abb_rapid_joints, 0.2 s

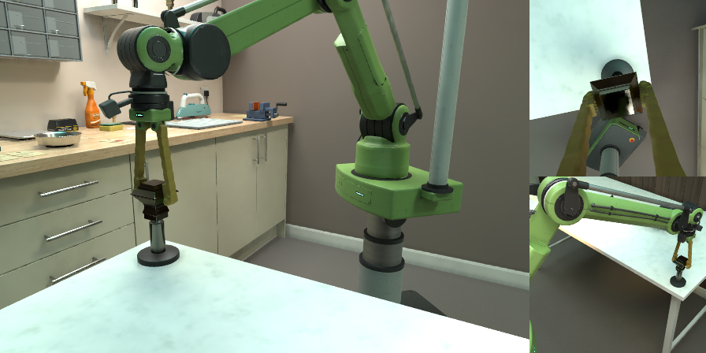R joints -29 42 113 -1 89 165, 800 418 130, 0 0 -100, 69 -72 0, 62. Torso joints 182. Camera 791 1127 332, -27 -93 -24, -96 27 1
MoveAbsJ [-29.1,42.4,113.2,-0.6,89.2,165.1], vmax, fine, tool0;
g_MoveTo 62.1;
Set_torso [182.3];

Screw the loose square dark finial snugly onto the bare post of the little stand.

MoveAbsJ [-29.1,42.4,113.2,-0.6,89.2,166.9], vmax, fine, tool0;
g_MoveTo 94.8;
